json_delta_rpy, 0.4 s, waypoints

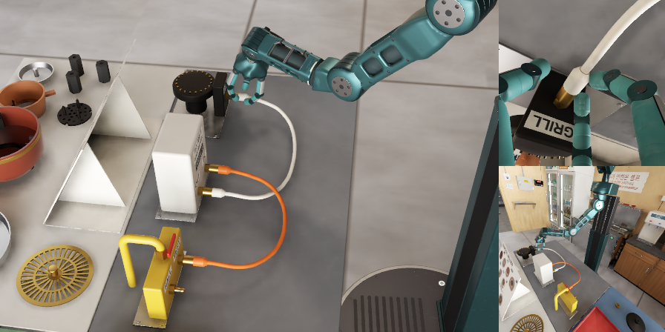R 536 -332 865, 26 -2 -97, 9 100 0, 37, tips 0 -46 154, 15 9 153, -14 8 153. Base. Camera 363 1192 2070, 8 -72 -69, -100 -8 -3

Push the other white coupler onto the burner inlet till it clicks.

{"arm": {"position": {"x": -0.7, "y": 0.3, "z": 1.3}, "rotation": {"roll": 0.3, "pitch": -0.1, "yaw": -0.3}, "grip": 0.12, "thumb": {"thumb_x": 0.0, "thumb_y": 1.0, "thumb_z": 0.8}, "index": {"index_x": -7.9, "index_y": -4.5, "index_z": -1.2}, "middle": {"middle_x": 2.3, "middle_y": -0.6, "middle_z": -0.6}}, "base": {"forward": 0.3, "left": 0.0, "turn_left": 0.0}}
